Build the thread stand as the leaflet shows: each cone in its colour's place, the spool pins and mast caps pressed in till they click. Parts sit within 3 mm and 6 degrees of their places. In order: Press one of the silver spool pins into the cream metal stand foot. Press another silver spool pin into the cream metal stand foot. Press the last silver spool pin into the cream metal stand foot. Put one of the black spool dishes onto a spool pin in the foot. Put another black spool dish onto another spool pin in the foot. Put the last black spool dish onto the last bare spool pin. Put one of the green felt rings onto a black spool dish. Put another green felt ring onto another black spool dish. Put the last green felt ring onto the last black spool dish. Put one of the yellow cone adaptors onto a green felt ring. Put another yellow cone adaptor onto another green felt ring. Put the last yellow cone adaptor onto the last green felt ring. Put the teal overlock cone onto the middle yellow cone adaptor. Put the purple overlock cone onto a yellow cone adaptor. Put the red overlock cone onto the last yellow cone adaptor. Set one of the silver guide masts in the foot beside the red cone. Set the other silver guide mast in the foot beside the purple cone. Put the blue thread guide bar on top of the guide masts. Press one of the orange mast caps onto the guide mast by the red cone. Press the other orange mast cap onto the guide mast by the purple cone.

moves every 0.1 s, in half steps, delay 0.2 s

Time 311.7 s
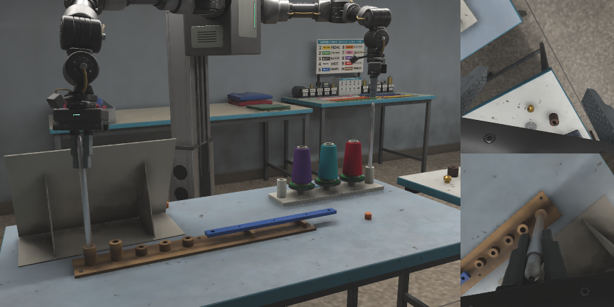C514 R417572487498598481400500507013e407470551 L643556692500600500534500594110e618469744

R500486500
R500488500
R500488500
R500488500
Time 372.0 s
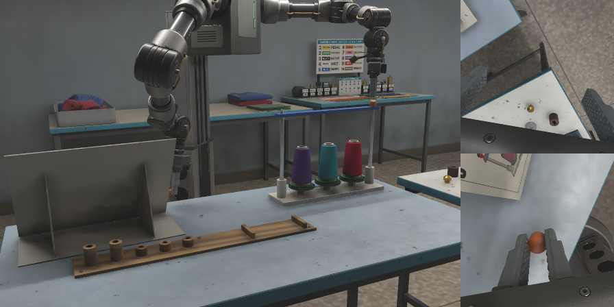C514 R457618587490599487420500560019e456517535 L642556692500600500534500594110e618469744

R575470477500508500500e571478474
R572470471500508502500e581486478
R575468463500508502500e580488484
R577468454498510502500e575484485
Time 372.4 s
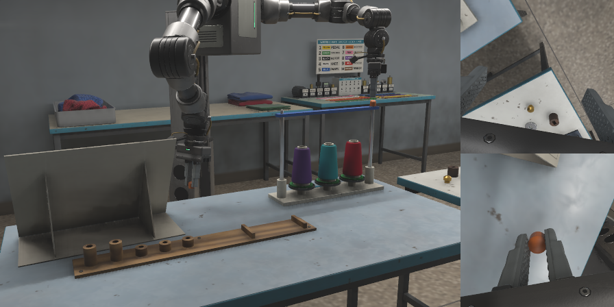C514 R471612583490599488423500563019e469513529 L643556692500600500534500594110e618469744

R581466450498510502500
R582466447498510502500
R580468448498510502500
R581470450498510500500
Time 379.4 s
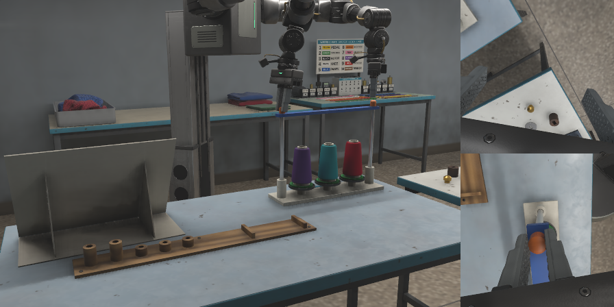C514 R541558599485598491448500586019e554460553 L643556692500600500534500594110e618469744

hold
R500502502
R500508500
R500512500
R498514500
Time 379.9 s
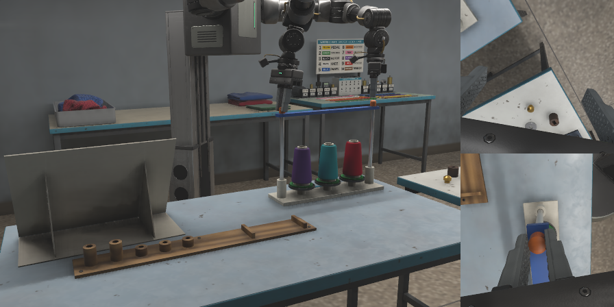C514 R541558600485598491448500586019e554460553 L643556692500600500534500594110e618469744

hold
hold
R500514500
hold
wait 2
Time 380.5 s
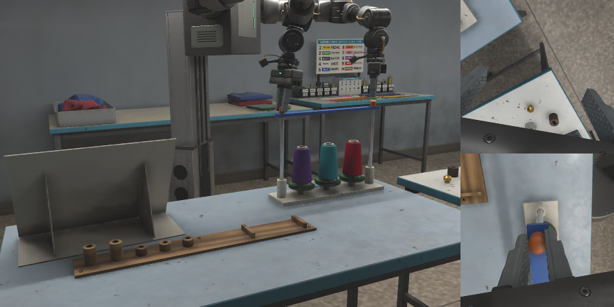C514 R541558600485598491448501586019e554460553 L642556692500600500534500594110e618469744

R502504498
R500506498
R500502498
R498498498
R497494496
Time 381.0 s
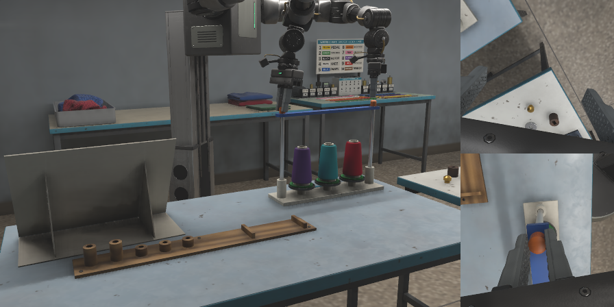C514 R541558599485599491448500586019e554460553 L643556692500600500534500594110e618469744

R498490498
hold
hold
R500498500
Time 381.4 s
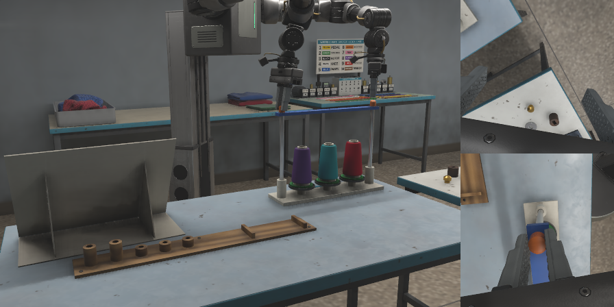C514 R540556599486599491448500586019e553459552 L643556692500600500534500594110e618469744

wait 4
R500500500
R500502500
R498504498
R498504498
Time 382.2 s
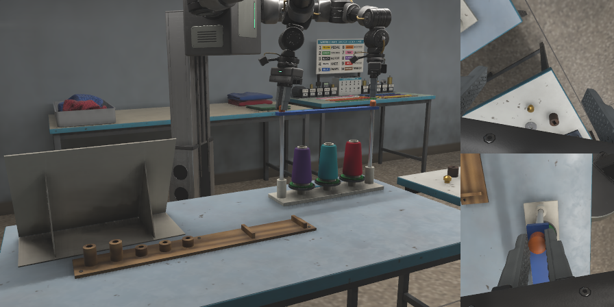C514 R541556599485599491448500586019e553459552 L643556692500600500534500594110e618469744

R498504500
hold
R500502500
R500502500
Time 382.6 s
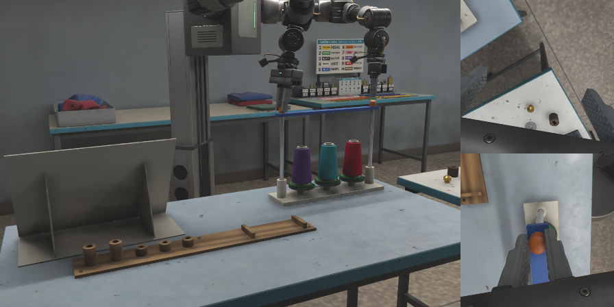C514 R540558599486599492448500586019e553460552 L643556692500600500534500594110e618469744

hold
R498504498
hold
R500500500
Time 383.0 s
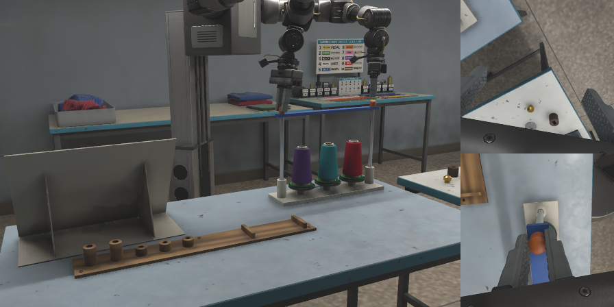C514 R540558599486599491448500586019e553461552 L643556692500600500534500594110e618469744

hold
hold
hold
hold
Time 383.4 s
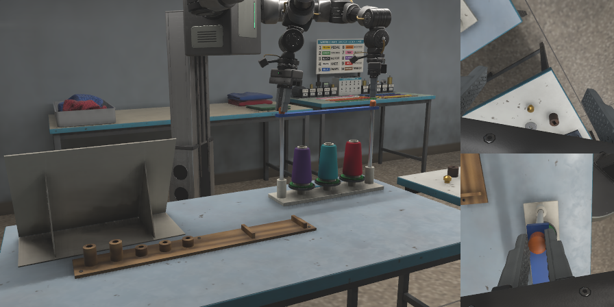C514 R540558599485599491448500586019e553460552 L643556692500600500534500594110e618469744

hold
R498500498500500500532
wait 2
R500500500
hold
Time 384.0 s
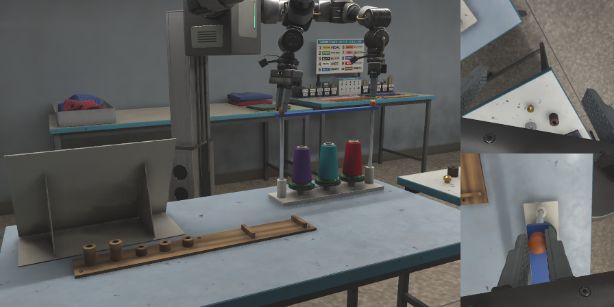C514 R540558599486599492448500586033e553461552 L643556692500600500534500594110e618469744

hold
hold
hold
R500488500500500500540
R500474498500500500540
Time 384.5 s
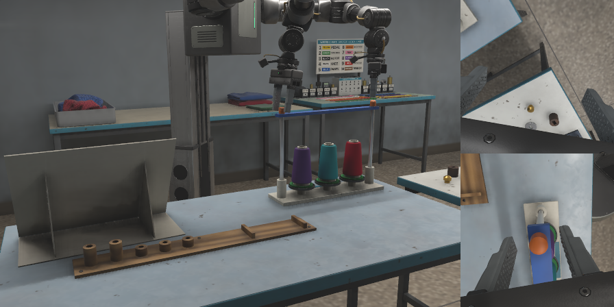C514 R540557599485599491448500586051e553461552 L643556692500600500534500594110e618469744

R503462491500500500540
R509460480500500500540e480444487
R516472463500500500538e470446479
R524488449e460468466
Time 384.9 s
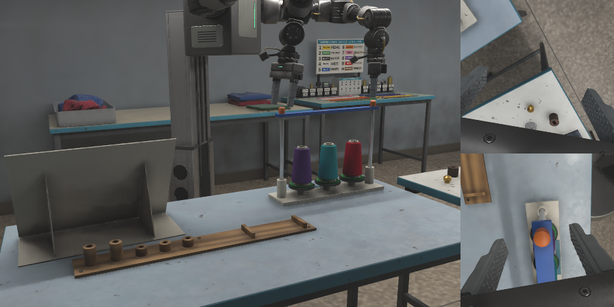C514 R541550597486599491448500586086e551452550 L643556692500600500534500594110e618469744

R527496443
R525498443
R527500443
R527502445
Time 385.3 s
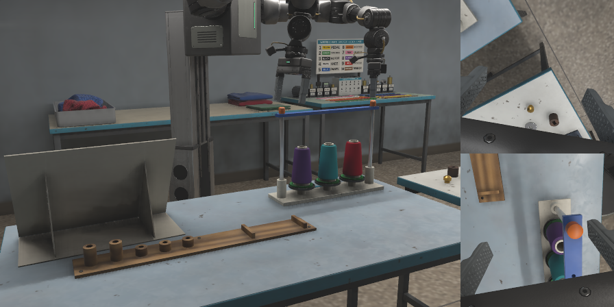C514 R547549585485599492448499586110e541448542 L643556692500600500534500594110e618469744

R526500449
R526498451
R528498449
R527498447
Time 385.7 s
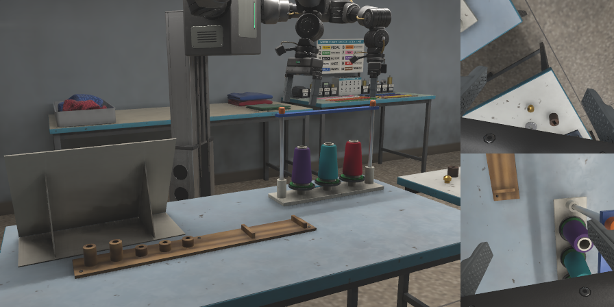C514 R552549574485599492448499586110e535448537 L643556692500600500534500594110e618469744

R521496456
R517496469
R509498484
hold
